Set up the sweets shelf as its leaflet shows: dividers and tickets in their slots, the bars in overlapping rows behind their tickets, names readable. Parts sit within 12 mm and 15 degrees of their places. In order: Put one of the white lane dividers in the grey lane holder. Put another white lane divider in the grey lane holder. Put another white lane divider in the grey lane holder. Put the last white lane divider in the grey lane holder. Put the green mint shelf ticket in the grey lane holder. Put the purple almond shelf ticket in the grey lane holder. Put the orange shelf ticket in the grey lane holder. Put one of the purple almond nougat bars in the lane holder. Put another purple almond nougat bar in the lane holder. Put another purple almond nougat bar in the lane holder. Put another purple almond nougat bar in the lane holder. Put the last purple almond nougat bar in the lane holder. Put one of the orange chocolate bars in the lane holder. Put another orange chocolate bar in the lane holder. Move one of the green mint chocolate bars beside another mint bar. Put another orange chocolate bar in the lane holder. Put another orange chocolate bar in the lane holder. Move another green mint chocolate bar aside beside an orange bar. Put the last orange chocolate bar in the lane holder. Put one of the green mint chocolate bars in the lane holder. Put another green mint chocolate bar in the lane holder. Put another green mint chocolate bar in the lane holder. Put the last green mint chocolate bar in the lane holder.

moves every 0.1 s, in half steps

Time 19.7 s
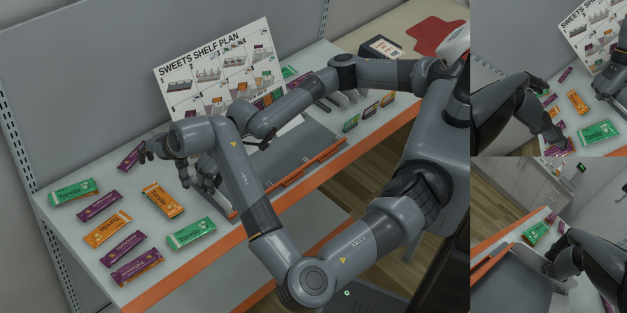C547 R491783492490599491429486430000t518538623i524553625m506552624r486543556e584738564 L471732462498600501564502423096t517513622i529394623m506393625r482393621e538720381

R498490501
R498482501
R500478500
R502478499
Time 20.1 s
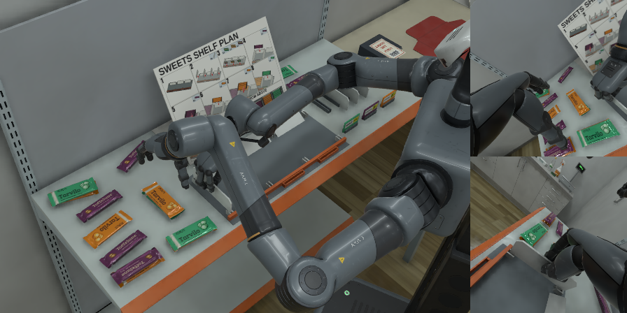C547 R490780493490599491429486431000t518538623i524553625m506552624r486543556e584737564 L470732463498600500564502423096t517513622i529394623m506393625r482393621e537720381

R500484500
Rt503525489
hold
hold
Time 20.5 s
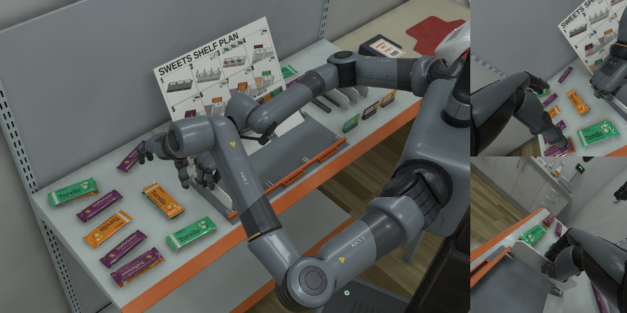C547 R490779493490599491429486431000t517538623i524553625m506552624r486543556e584736564 L470732463498600501564502423096t517513622i529394623m506393625r482393621e537720381

R501502502498500501500
R501504504498500504500
R501508504499498506500
R500510503
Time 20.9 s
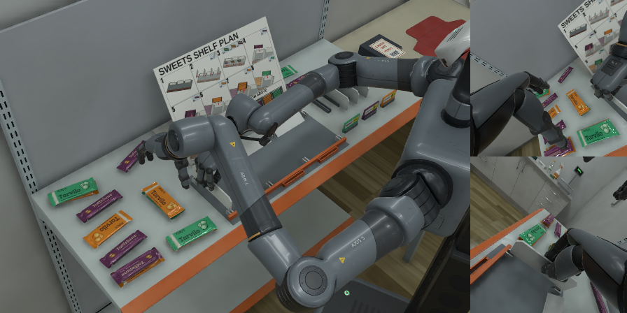C547 R490780493487599490430484430000t517538623i524553625m506552624r486543556e585738565 L470732463498600501564502423096t517513622i529394623m506393625r482393621e537720381

R500512500
R500510497
R504506495
R505506496
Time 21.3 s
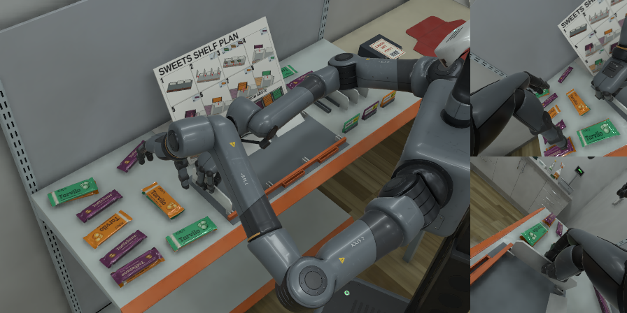C547 R491782493487599490430484430000t517538623i524553625m506552624r486543556e585739565 L470732462498600501564502423096t517513622i529394623m506393625r482393621e537720381

R504508499499500498500
R502510503496500498500
R498512504495500496500
R498514504
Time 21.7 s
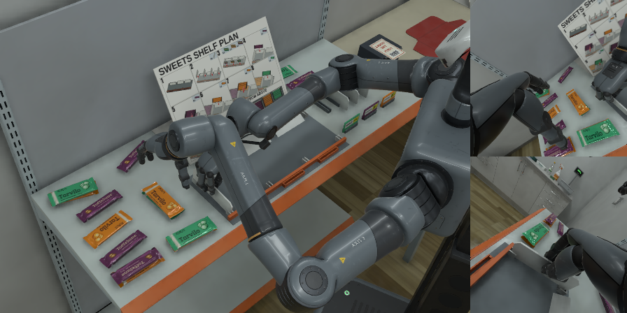C547 R491783493489599487430483430000t517538623i524553625m506552624r486543556e585740565 L471732462498600501564502423096t517513622i529394623m506393625r482393621e537720381

R501500502503500500500
hold
hold
hold
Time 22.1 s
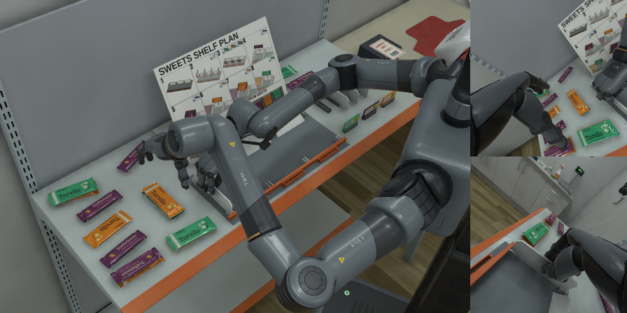C547 R491783493488599489430484430000t517538623i524553625m506552624r486543556e585740565 L470732462498600501564502423096t517513622i529394623m506393625r482393621e538720381

hold
R500498500
R500494500
R500480500
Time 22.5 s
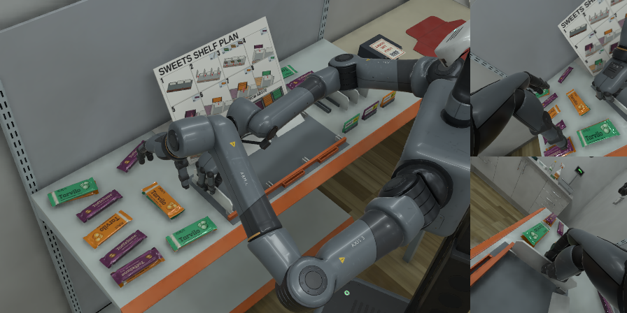C547 R491782493488599489430484430000t517538623i524553625m506552624r486543556e585739565 L470732463498600501564502423096t517513622i529394623m506393625r482393621e537720381

R500472500
R502482499
hold
R500500500
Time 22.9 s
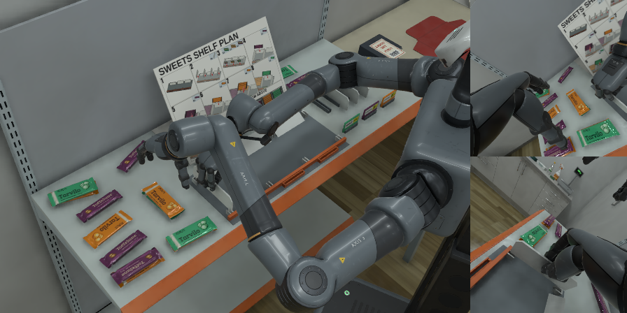C547 R491779493488599489430484430000t517538623i524553625m506552624r486543556e585738565 L470732463498600501564502423096t517513622i529394623m506393625r482393621e537720381

hold
hold
R498500501502502499500
R497504502
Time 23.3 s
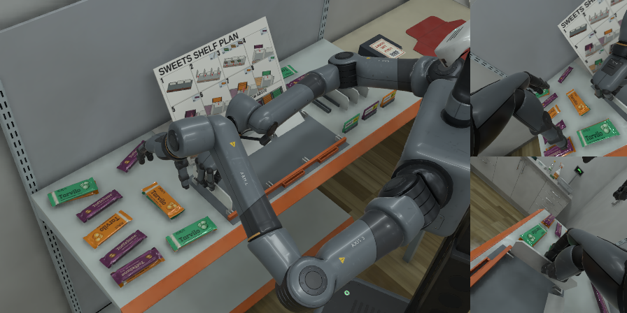C547 R491779493489599490430485431000t517538623i524553625m506552624r486543556e585738565 L470732463498600501564502423096t517513622i529394623m506393625r482393621e537720381

R497510502
R500512500502500499500
R503510498
R505506494500500500500
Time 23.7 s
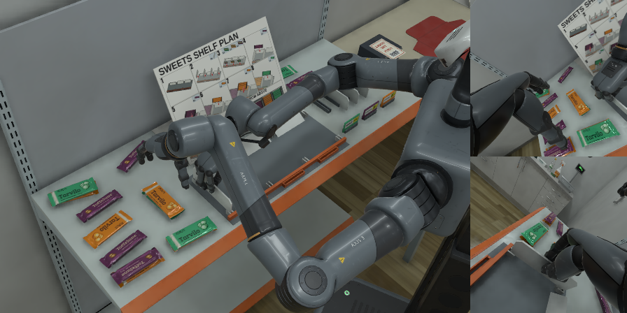C547 R491782493489599490430486430000t517538623i524553625m506552624r486543556e585738564 L470732463498600500564502423096t517513622i529394623m506393625r482393621e537720381

R503508498497500500500
R500510500
R498510504498500497500
R498510504496500495500
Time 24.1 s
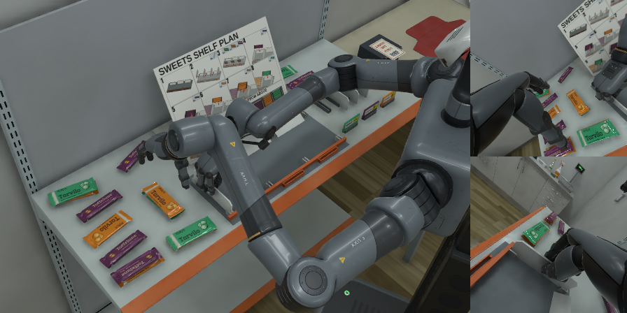C547 R491784493490599489429485431000t517538623i524553625m506552624r486543556e585739564 L470732463498600501564502423096t517513622i529394623m506393625r482393621e537720381

R498510501496500498500
R498512501496500498500
hold
hold
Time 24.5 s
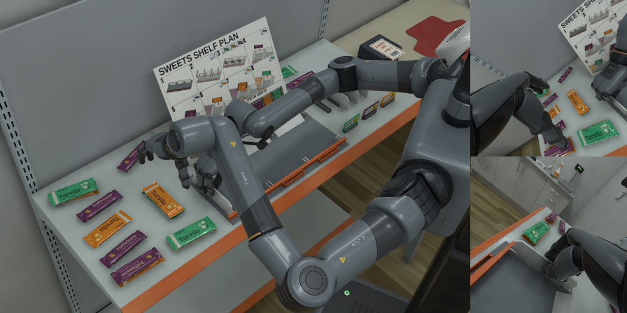C547 R491785493492599486429485431000t517538623i524553625m506552624r486543556e585740563 L471732463498600501564502423096t517513622i529394623m506393625r482393621e537720381

hold
R498502501t503518493i499488495m500493496
R500500503t501505499i500496499m500498499
Rt500499500i500501500m500501500
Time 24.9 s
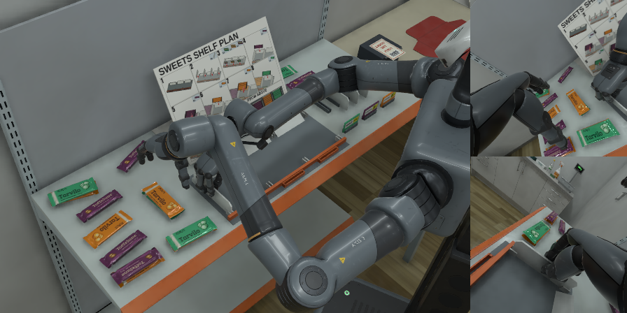C547 R491785493492599486429485431000t517537624i524554626m506553624r486543556e585740563 L470732462498600501564502423096t517513622i529394623m506393625r482393621e538720381

R498500501t500499500i500501500m500501500
Rt500499500i500505501m500502500
Rt500499500i500503500m500503500
Rt499495499i501510499m500507500r500499502
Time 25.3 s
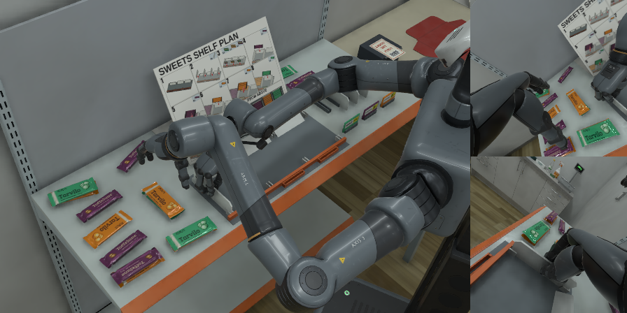C547 R490785493492599486429485431003t518535624i524554626m506555624r486543556e585740563 L470732462498600501564502423096t517513622i529394623m506393625r482393621e537720381

Rt499490499i501515499m500510500r500498506
Rt499492500i501513498r500497507
Rt500497500i501506499r500498506
Rt500501500i500500499m500502500r500500505
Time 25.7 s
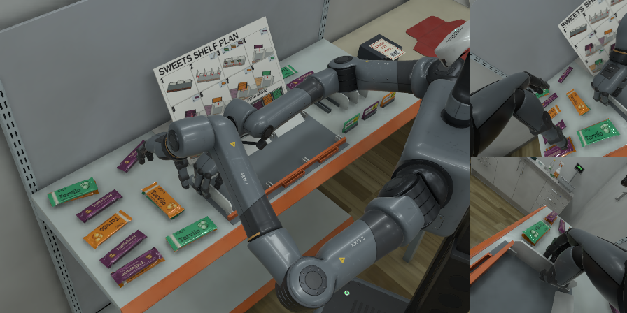C547 R490785493492599486429485431023t517527623i525567624m506565624r487540564e585740563 L470732462498600501564502423096t517513622i529394623m506393625r482393621e537720381

R500488500i500498500
R500464500
R505452504r500500501
R514460515
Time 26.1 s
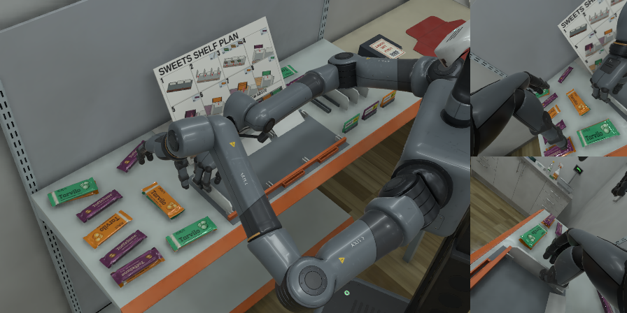C547 R491778494492599486429485431021t517528623i525565624m506565624r487540566e585738565 L470732462498600501564502423096t517513622i529394623m506393625r482393621e537720381

R528474534
R551486562502500499500
R568494582e567496574
R578504592e581494577
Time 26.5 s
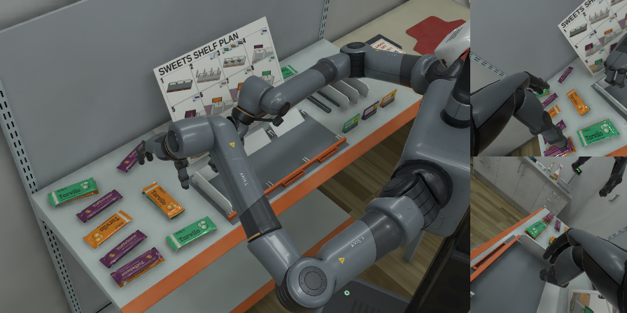C547 R503775508492599487429485431021t517528623i525565624m506565624r487540567e594737576 L470732462498600501564502423096t517513622i529394623m506393625r482393621e537720381

R582506594502500499500
R583502595
R584498600502500499500
R587498600
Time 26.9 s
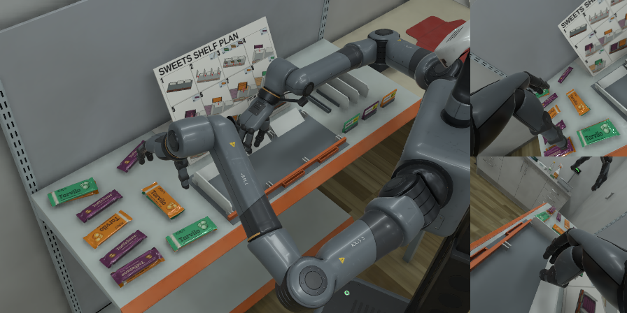C547 R518776526491599488429485431021t517528623i525565624m506565624r487540567e616735591 L470732462498600501564502423096t517513622i529394623m506393625r482393621e537720381

R589498601503500498500
R589500601
R587500597e610442521
R582500594500500497500e600434511
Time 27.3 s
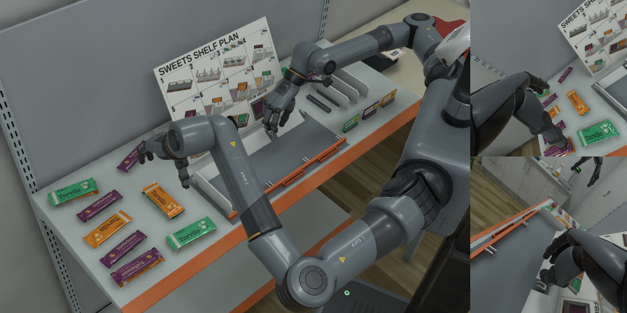C547 R537775548491599490429487431021t517528623i525565624m506565624r487540567e641725598 L470732463498600501564502423096t517513622i529394623m506393625r482393621e537720381

R579500593
R581500597502500499500
R584498600
R583498603502502499500
